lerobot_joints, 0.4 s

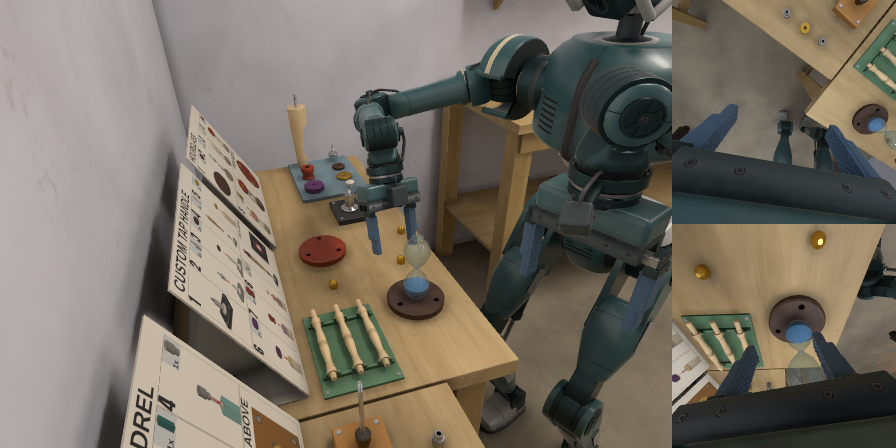R joints 70 44 -69 105 -97 81 -24, 473 -126 937, 11 32 -94, -98 16 -6, 68. L joints 105 41 -89 82 -80 102 -138, 519 237 1081, 1 0 -100, 0 -100 0, 110. Torso joints 380. Base. Camera 946 418 1423, -46 -72 -52, -82 57 -7
{"right_j1.pos": 70.3, "right_j2.pos": 44.3, "right_j3.pos": -68.9, "right_j4.pos": 105.3, "right_j5.pos": -97.2, "right_j6.pos": 80.8, "right_j7.pos": -23.9, "right_grip.pos": 62, "left_j1.pos": 105.2, "left_j2.pos": 41.2, "left_j3.pos": -89.0, "left_j4.pos": 82.1, "left_j5.pos": -80.3, "left_j6.pos": 102.2, "left_j7.pos": -138.0, "left_grip.pos": 100, "t1.pos": 380.3, "forward.pos": 0.0, "left.pos": 0.0, "turn_left.pos": 0.0}

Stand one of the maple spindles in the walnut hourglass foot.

{"right_j1.pos": 52.3, "right_j2.pos": 46.7, "right_j3.pos": -58.2, "right_j4.pos": 91.1, "right_j5.pos": -81.6, "right_j6.pos": 52.5, "right_j7.pos": -47.4, "right_grip.pos": 22, "left_j1.pos": 105.2, "left_j2.pos": 41.2, "left_j3.pos": -89.0, "left_j4.pos": 82.1, "left_j5.pos": -80.3, "left_j6.pos": 102.2, "left_j7.pos": -138.0, "left_grip.pos": 100, "t1.pos": 380.3, "forward.pos": -0.2, "left.pos": 0.1, "turn_left.pos": 0.0}
